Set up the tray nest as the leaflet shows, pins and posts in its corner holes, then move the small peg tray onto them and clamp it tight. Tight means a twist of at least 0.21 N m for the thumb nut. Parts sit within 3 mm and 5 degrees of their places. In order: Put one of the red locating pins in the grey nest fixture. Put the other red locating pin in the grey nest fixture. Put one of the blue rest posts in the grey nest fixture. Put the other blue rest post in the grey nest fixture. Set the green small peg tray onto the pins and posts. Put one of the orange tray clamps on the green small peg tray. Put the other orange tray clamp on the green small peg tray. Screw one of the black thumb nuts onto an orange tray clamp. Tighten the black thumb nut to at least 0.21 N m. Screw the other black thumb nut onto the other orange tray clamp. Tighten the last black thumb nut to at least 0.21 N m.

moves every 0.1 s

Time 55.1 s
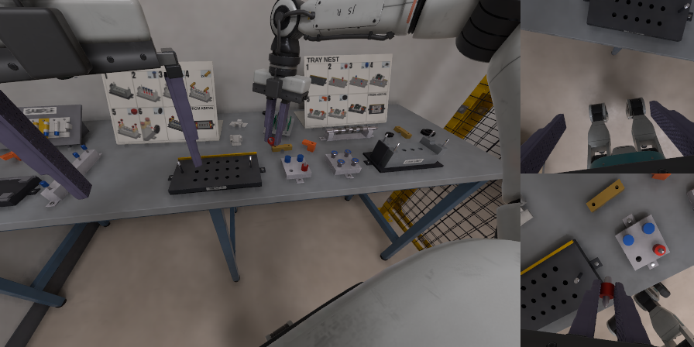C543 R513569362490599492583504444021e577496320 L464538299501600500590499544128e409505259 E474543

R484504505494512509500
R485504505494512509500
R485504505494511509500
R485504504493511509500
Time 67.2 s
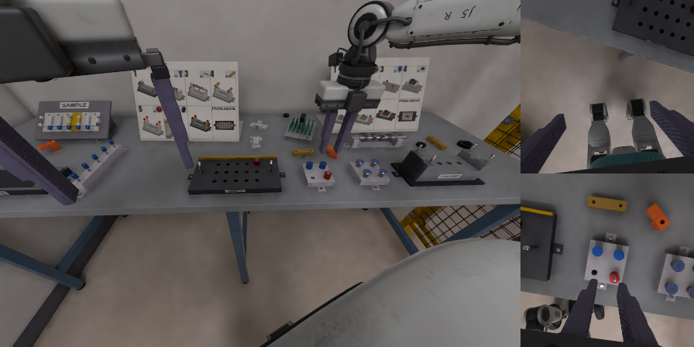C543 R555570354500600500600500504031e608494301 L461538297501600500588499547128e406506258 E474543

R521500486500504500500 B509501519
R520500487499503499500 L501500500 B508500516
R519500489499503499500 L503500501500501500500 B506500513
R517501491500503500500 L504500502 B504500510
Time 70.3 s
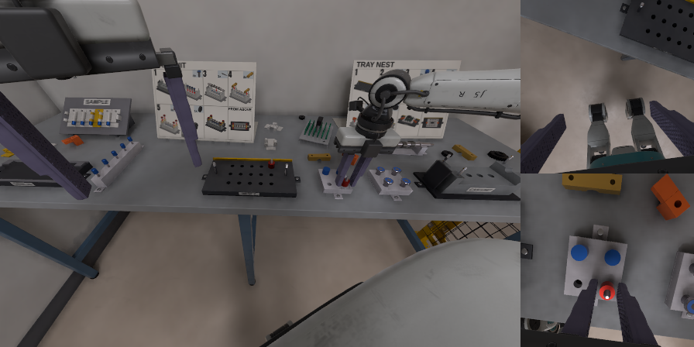C543 R570594345500600499600500495024e623513296 L464538299501600500590499545128e409506259 E474543

hold
hold
R500500500500500500476
hold
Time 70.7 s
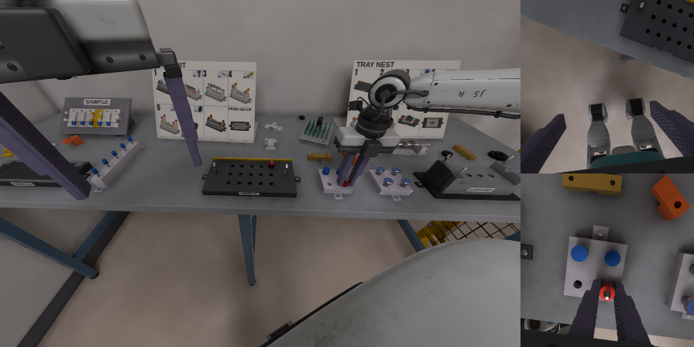C543 R570594346500600499600500495021e623513296 L464538299501600500590499545128e409506259 E474543

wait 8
R500500499
hold
hold
hold
R501498500
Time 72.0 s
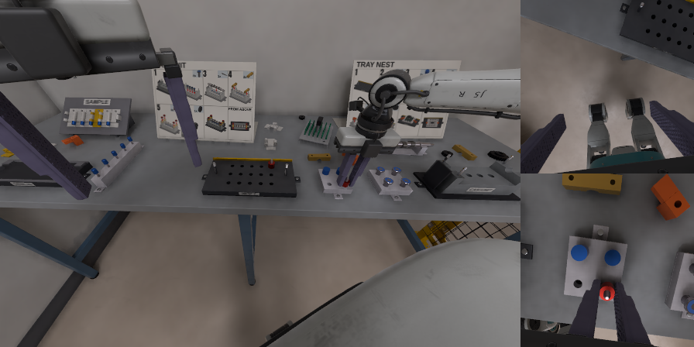C543 R570594345500600499600500495021e623513296 L464538299501600500590499545128e409506259 E474543

R500497500
R500497500
R500497500
R500496500
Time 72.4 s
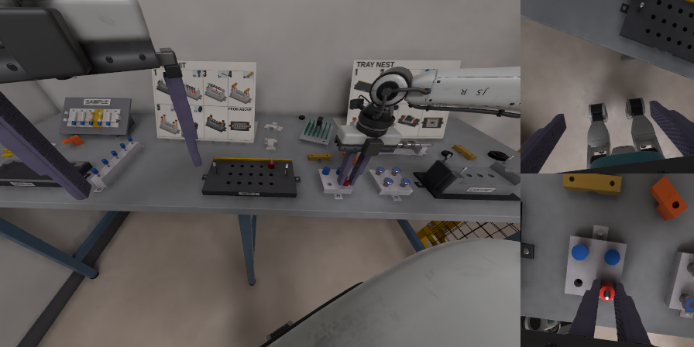C543 R570593345500600499600500495021e623513296 L464538299501600500590499545128e409506259 E474543

R500496500
hold
hold
hold
R500498500
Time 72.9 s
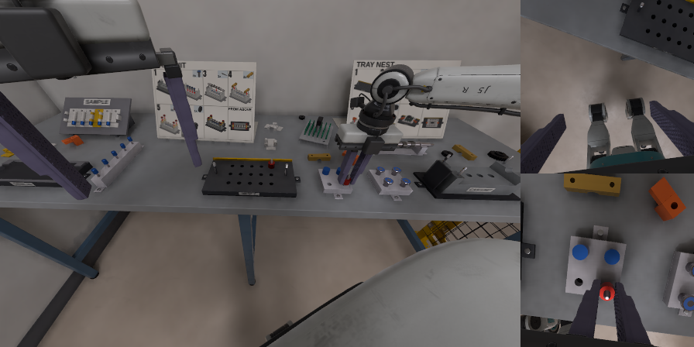C543 R570592345500600499600500495021e623513295 L464538299501600500590499545128e409506259 E474543

R500497500
R500496500
R500496500
R500496500
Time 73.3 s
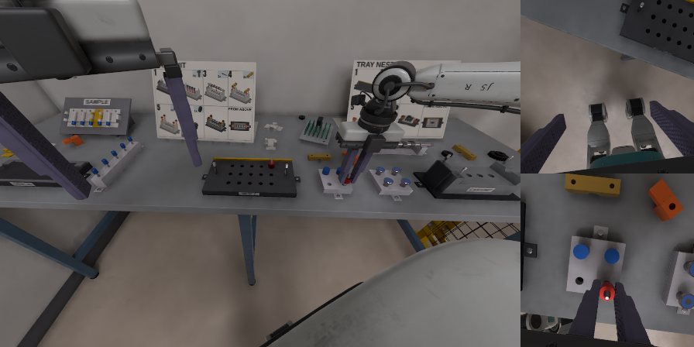C543 R570590345500600499600500495021e623512295 L464538299501600500590499545128e409506259 E474543

R500497500
R500497500
R500495500
R500487500
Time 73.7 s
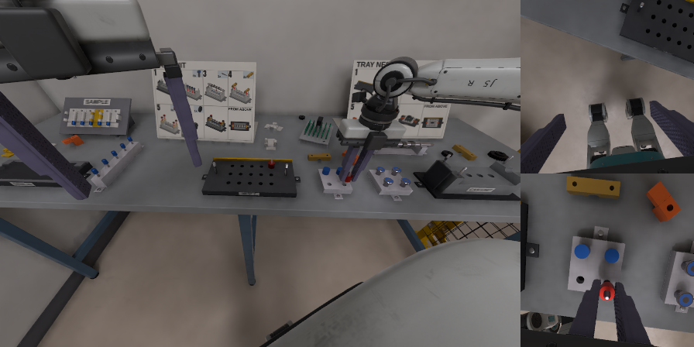C543 R570588345500600499600500495021e623512295 L464538299501600500590499545128e409506259 E474543

R500480500
R500476500
R500475500
R500475499
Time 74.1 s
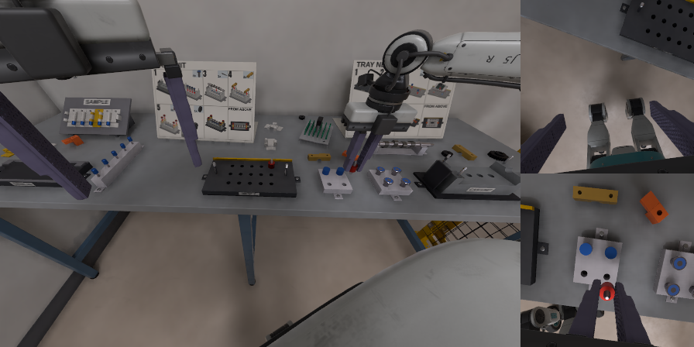C543 R570578345500600499600500495021e622508294 L464538299501600500590499545128e409506259 E474543

R500477499
R500485499
hold
hold
hold
